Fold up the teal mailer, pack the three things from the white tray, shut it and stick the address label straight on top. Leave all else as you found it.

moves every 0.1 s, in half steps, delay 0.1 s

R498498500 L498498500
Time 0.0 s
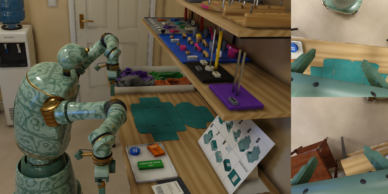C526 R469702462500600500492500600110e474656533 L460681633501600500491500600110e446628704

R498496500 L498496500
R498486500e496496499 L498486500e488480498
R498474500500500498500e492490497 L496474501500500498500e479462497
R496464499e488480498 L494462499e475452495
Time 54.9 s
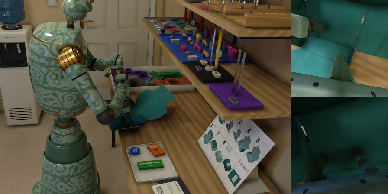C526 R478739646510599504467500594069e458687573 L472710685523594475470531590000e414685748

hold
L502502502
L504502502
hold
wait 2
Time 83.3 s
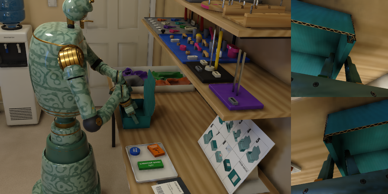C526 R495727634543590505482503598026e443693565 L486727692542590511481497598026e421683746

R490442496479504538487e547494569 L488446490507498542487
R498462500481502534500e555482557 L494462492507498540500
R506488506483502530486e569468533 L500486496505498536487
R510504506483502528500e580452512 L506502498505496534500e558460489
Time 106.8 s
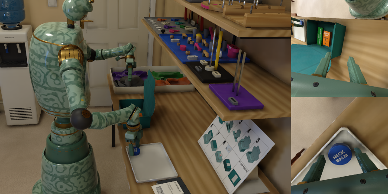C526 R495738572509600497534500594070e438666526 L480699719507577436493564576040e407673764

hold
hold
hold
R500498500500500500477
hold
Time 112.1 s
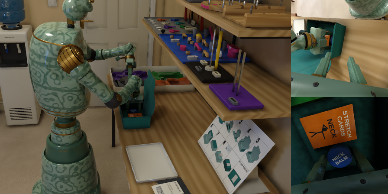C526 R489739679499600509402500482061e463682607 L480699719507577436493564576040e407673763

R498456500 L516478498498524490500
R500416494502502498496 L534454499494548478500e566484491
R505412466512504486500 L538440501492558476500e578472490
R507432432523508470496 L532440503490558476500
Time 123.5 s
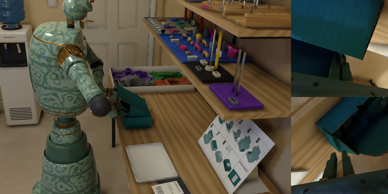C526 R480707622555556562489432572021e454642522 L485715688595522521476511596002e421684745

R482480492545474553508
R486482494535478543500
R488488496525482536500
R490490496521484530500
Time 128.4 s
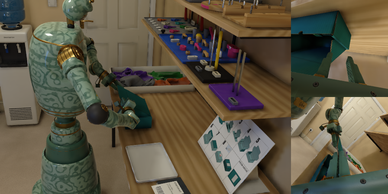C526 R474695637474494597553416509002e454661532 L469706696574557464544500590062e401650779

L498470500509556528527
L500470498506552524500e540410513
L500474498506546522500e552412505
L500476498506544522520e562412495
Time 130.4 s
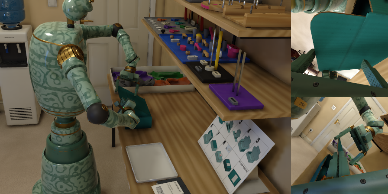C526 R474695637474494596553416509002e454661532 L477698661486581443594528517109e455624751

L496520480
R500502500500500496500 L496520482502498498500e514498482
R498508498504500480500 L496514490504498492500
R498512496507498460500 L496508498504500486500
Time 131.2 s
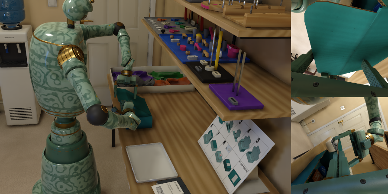C526 R473699636471498596519402503002e454663532 L476703657499584446597514519109e458621747

R502518500511502444500 L498504498504500484500e504488492
R504518500511502444500 L496506500502500484500e502494494
R508518502511502444500 L496506500502500486500
R508516502509502446500 L498506500504500486488
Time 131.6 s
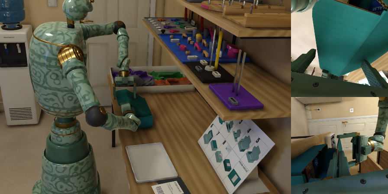C526 R474704636471502596475403495002e452666534 L476705657511584448598499520110e459619745

R512514504511504446500 L504506502504500486500
R514514504511504446500 L510504504502500486475
R516512504511502444500 L514506504502500486500
R518510506511504444500 L514508502504500488486
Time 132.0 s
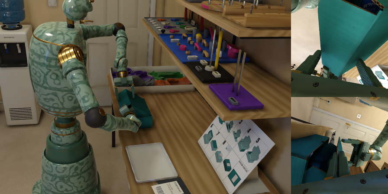C526 R476707637472506596440421488002e451668535 L479705658521584449597488519085e458623747

R518510506511504446500 L514504502504500488500
R520506506511504450500 L512506502504500488492
R514504504507504468500 L512508502504500480500
R506500502504504488500 L506510502506500476500
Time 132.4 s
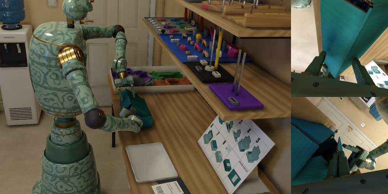C526 R479709637475509596419444484002e451670536 L482705658529582451596478519064e457626748

L502506502504500482500
R500498500500502500514 L502504502502500492497
R498496500500500500508 L502504502502500500496
R498498494
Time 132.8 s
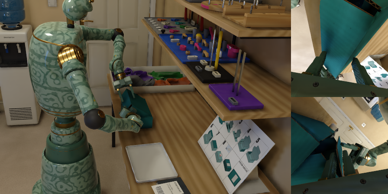C526 R479709637476508597417446484016e450670536 L482706658538580452593467518060e456632749

R503496464
R515492434496504502500
R531490439478512514500
R541492465459522527497 L502502502500500498503
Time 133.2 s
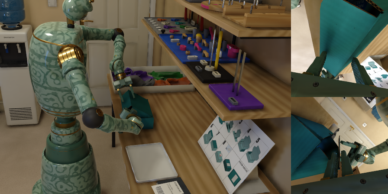C526 R482708628479514597419442491010e449664531 L482706658537580453593468518060e456631749

R546494481449526533500
R546494481445528535500
R544494481445530535500
R542496485449530533495
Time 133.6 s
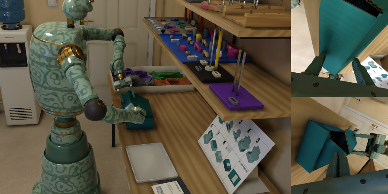C526 R492707624490547588437429531003e455650526 L482706658537580452593467518063e456632749

R532496491464522525500
R520498500480512514500
R514498502488506508500
R512498502490504506500
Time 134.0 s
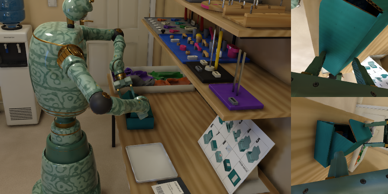C526 R497706623493561579450429550000e459646527 L482707658537580452593467518063e456632749

R514498502490504506500
R512498504490506506500
R510498506490504506500e520486510
R506496514492502506500e538460517
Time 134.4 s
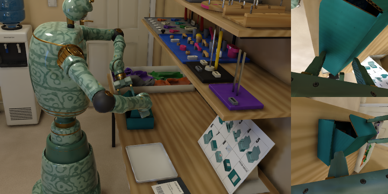C526 R500706624493566574456431557000e463644529 L482706658537580453593467518063e456632749

R512498510492504506500e552428525
R534504519486508508500e579404556
R565512541478512512500e600404602
R583514560472512515500e601418636
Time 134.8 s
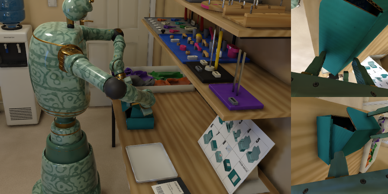C526 R507707629491572569464434565000e479627541 L482706658538580453593467518063e456632749

R587514568472512515500e583440650
R577518575474514514500e563464657
R568522583474514515500e543480663
R542534589480510510500e525506648
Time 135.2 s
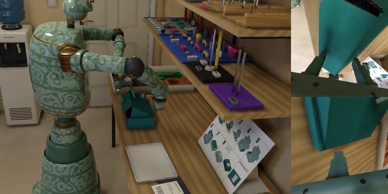C526 R522710643489582556476443578000e491620565 L482707658537580453593467518063e456632749

R514548594e510536618
R488564590e500554594 L500500500
R474568587e494558584
R475552562e491542558
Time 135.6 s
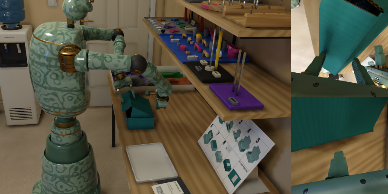C526 R524722664488585551480447583000e493628596 L482706658537580453593467518063e456632749

R483526530
hold
R496502498
hold
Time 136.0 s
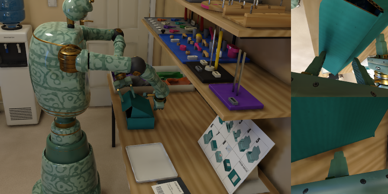C526 R523725667488585551480447583000e493630599 L482706658537580453593467518063e456632749

hold
R492500490500504500500
R486498476500510500500
R483498474500510500500
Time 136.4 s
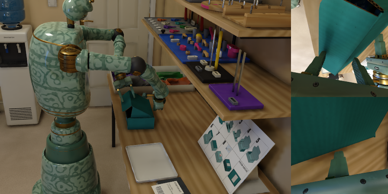C526 R522725666489585552482447583000e493630599 L482706658537580452593467518063e456632749

R486498486
R490500496 L506506498500504510500
L516512496498510522500
L522508494496510516500e519454474
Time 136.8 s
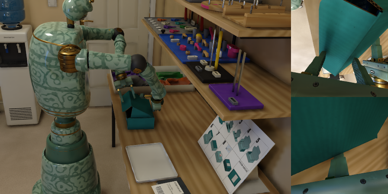C526 R520725664491585552485447584000e494626596 L483708658529582451596475515064e458628747

L520500496498504500495e508484488
R496500500 L512496500502500490500
L510496502504498486495
L510498502504500482500
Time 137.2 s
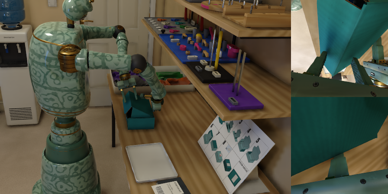C526 R520725663491585552485447584000e494626596 L486708657531581451595472513055e458627746

L510500502502500478500
L510502502502500476500
L510502502504500476500
L506506500504500478500
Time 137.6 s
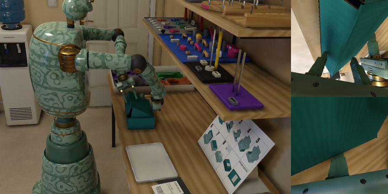C526 R520725663491585552485447584000e494626596 L487708658540577451591460512055e457632748

L502512500504498480500
L498516500502498482500
L498516500502500484495
L498516500502500484500
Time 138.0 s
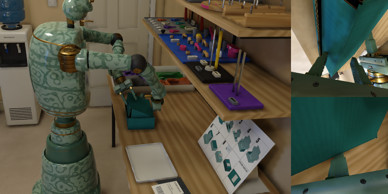C526 R520725663491585552485447584000e494626596 L487710658550573453585449512054e454640749

L498514500504500484500
L498514500504498482500
L498516500502498482500
L500512500502500488500
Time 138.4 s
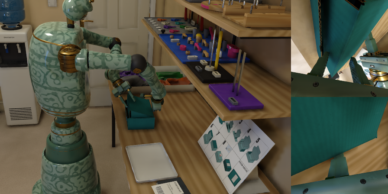C526 R520725663491585552485447584000e494626596 L486713657558568454579440511050e452647749

hold
L502500500
hold
hold
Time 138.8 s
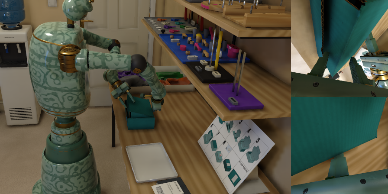C526 R520725663491585552485447584000e494626596 L485714657559566454578438510050e450650749

L504500500
L504500500500500502500
L502498500498500516500
L500498500497500528500e522454496
L498496498495500532500
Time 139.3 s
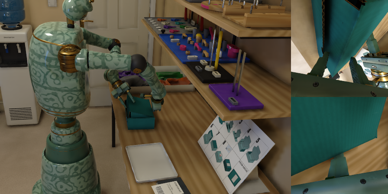C526 R520725663491585552485447584000e494626596 L485714657556569454581442511050e451648749

R498494488502502502500 L498498498495500534500
R511476456504506502500 L494500498495500534500
R519462424508510502500 L492504498497500534500
R514464408514516500500 L490510498497500536500
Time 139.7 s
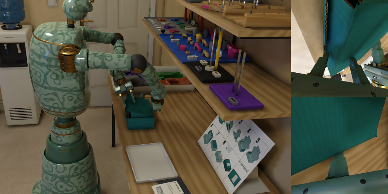C526 R521723660492584553487446583000e494624592 L484714657538578451592463512050e456637747

R504474404518522500500 L492514498497500536500
R498476404518526502500 L494516500497500536500e529442455
R496476406518524502500 L496516500497500534505e527446449
R498478414516522502500 L502514500497500530500e521464456
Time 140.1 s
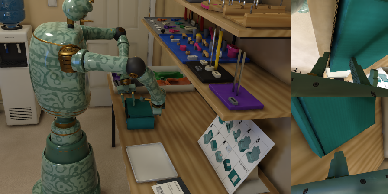C526 R522716637502577564501436577000e489621561 L483718657514584448599492513050e463624738

R501482424514520502500 L506510500497498526500e508502484
R501488448510514500500 L502510500496500520500e498526504
R500494478 L496508500e494528510
L496508500e494520510
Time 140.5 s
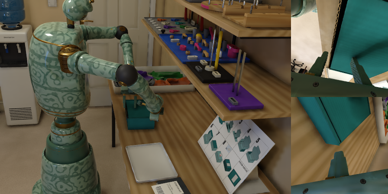C526 R522713624510571570510430570000e483623548 L484720657501584446599507514055e463625737

L496508500e496518508
L496510500e496516506
hold
hold
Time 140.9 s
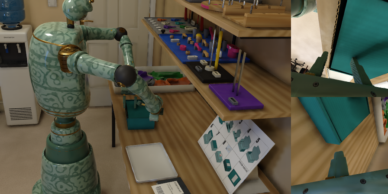C526 R522713624510571570510429570000e483623547 L484720657501584446599508513054e462627738

hold
L496486500e496500510
L496464502502500504470e490492522
L498444512502502500500
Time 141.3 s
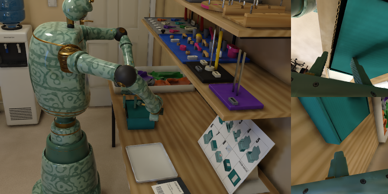C526 R522713624510571570510429570000e483623547 L483719657501584446599508513055e462627739

R498498500 L498444524500504498460
L499468544500506496500
L497494562502510494500
L497506568504510492500
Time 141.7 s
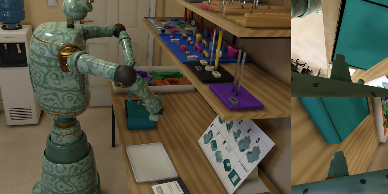C526 R522713624510571570510429570000e483623547 L484710664501585447599506510000e457623749

L497504560502508494500
L497500536
L498500514
hold
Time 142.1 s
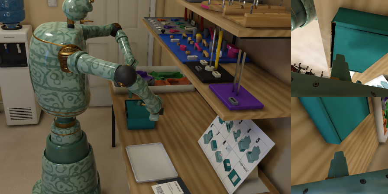C526 R522713624510571570510429570000e483623547 L483710674501585447600502505000e452624756

hold
hold
B499496501
B498489504
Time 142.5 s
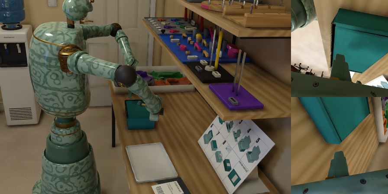C526 R522713624510571570510429570000e483623547 L483710674501585447600502505000e452624756

B498480507
B497473509
B496465511
B496459513
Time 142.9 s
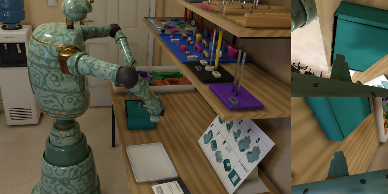C526 R524713617509571570508429570000e486623538 L483710667502585447600502508000e450624746

B496454516
B495450517
B494446518
B494444519
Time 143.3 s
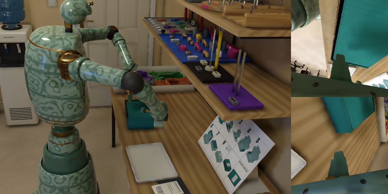C526 R526713606506571570506429571000e492623527 L484710654504585448599502512000e448624733

B494444519
B495445518
B495447517
B495450516
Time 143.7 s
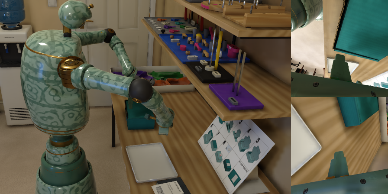C526 R532713588502571571501429571000e503623506 L487710633507585448598502518000e445624708

B495455515
B496460514
B496467511
B497474509
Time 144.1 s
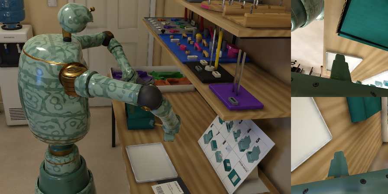C526 R536713576499571571498429571000e510623493 L489710619510585448598502522000e445624693

B498482506
B499491503
hold
hold
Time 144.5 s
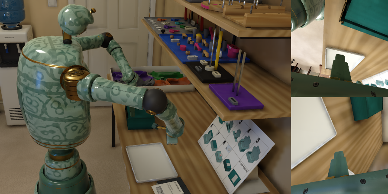C526 R537713572497571571497429571000e512623490 L490710614510585449597502523000e444624689

R484510461496492473514
R470522420494484446510
R458534410497482433500
R452542421499486431503
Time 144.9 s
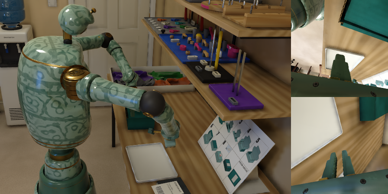C526 R533716562510571569475434571010e505626476 L490710615510585448597502523000e444624689

R456540432498492435500
R462534433495496441500
R463526429493496440505
R458522420490494436500
